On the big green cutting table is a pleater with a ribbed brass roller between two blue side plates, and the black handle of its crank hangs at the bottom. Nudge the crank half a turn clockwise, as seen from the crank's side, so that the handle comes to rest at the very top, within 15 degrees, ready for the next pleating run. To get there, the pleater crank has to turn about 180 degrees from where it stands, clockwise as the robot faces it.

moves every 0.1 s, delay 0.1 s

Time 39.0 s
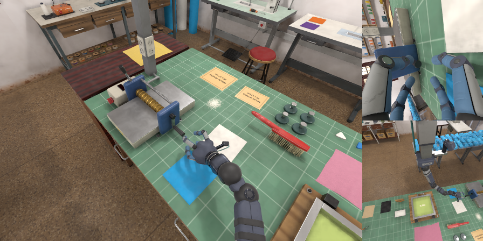C552 R515661352459547578452562437054t500465647i535500646m500535647r465500647e544634239 E456551

R480505521t500501499
R481502520500501500500t500504499i497500500m500496500r504500500
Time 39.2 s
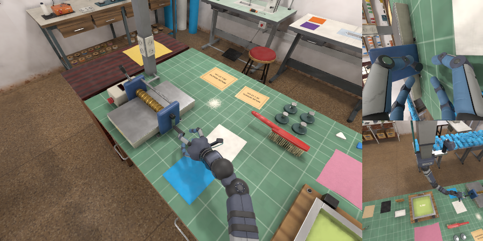C552 R511663357459547578452562438054t500465647i535500646m500535647r465500647e542632243 E456551

R483501518t500503499m500497499r503500499
R487500513t500505499i493500498m500492498r508500498
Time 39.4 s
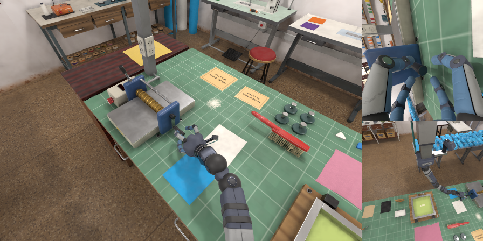C552 R507663361459547578452562438051t500467646i534500646m500534647r466500647e540629247 E456551

R491500509t500501500i498500500m500498500r502500500
R495501505t500504501i496500501m500496501r504500501
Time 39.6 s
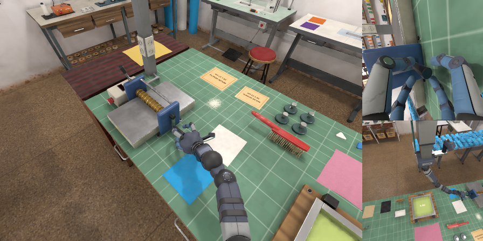C552 R504663364459547578452562438045t500469646i531500645m500530645r470500645e538627250 E456551

Ri495500501
R500500500t500504500i496500500m500496500r504500500
